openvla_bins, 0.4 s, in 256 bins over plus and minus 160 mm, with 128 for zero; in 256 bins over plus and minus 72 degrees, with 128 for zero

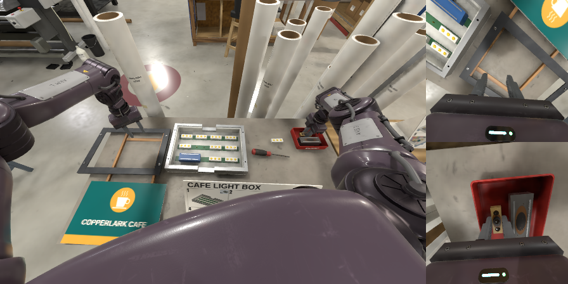R 542 -48 828, 0 54 84, 0 84 -54, 21. L -356 -44 665, 6 61 79, -85 44 -28, 42. Base. Head -17 57. Camera 1574, 0 -54 -84

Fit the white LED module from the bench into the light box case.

128 127 127 128 128 128 84 128 128 128 128 128 128 98 128 128 128 128 128
